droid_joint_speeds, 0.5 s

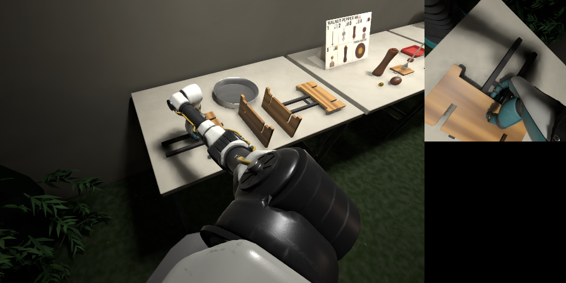R joints 31 32 56 26 -92 -76, 417 -546 34, -32 -53 -79, 40 67 -62, 32, tips 15 23 125, 24 70 125, 6 71 125, -10 40 66, -21 39 60. Torso joints 455. Base. Head -55 50. Camera 36 -69 702, 37 -52 -77, -82 -57 0

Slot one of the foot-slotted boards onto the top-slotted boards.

[0.01, -0.02, -0.04, -0.10, 0.02, -0.01, 0.66, 0.000, 0.000, 0.000, 0.000, 0.000, 0.000, 0.000, 0.000, 0.000, 0.000, 0.000, 0.000, 0.000, 0.000, 0.000, 0.000, 0.000, 0.000, 0.000, 0.00, 0.00]
